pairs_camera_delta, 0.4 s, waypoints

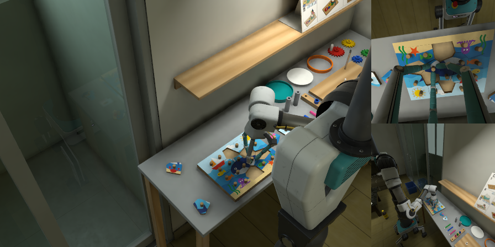R 245 126 1547, 1 67 74, -100 4 -1, 17, tips 0 -15 199, 13 8 199, -13 8 199. Base. Camera 1262, -4 -68 -73

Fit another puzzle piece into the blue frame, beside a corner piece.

position x=+17 y=-28 z=-2 rotation rx=-0.3 ry=-0.6 rz=-1.2 grip=+4 thumb thumb_x=+0 thumb_y=-2 thumb_z=+0 index index_x=+1 index_y=+1 index_z=+0 middle middle_x=-2 middle_y=+1 middle_z=+0
